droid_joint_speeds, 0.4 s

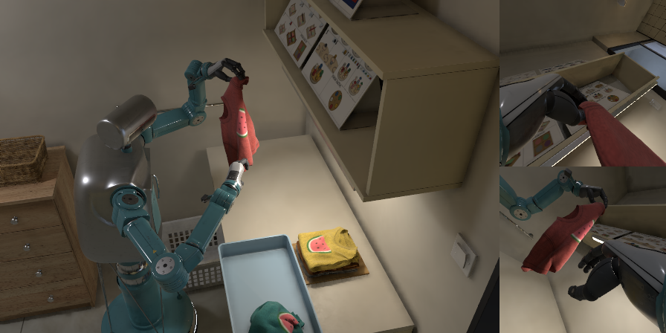R joints 81 71 -58 124 112 -22 -22, 487 -134 356, 41 61 -68, 30 61 73, 42, tips 15 18 124, 21 75 125, 4 75 125. L joints 93 26 -22 108 54 -59 24, 526 83 631, 67 -63 -38, -28 26 -92, 3, tips 14 -42 123, 21 -59 125, 4 -60 125. Torso joints 264. Base. Camera 289 -1435 1378, 14 79 -60, 98 -19 -3

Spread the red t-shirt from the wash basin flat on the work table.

[0.17, -0.19, -0.26, 0.23, -1.66, -0.02, 0.98, 0.56, 0.000, 0.000, 0.000, 0.000, 0.000, 0.000, 0.000, 0.000, 0.000, 0.05, -0.06, -0.11, 0.02, -0.37, -0.12, 0.18, 1.00, 0.000, 0.000, 0.000, 0.000, 0.000, 0.000, 0.000, 0.000, 0.000, 0.000, 0.000, 0.000, 0.000]
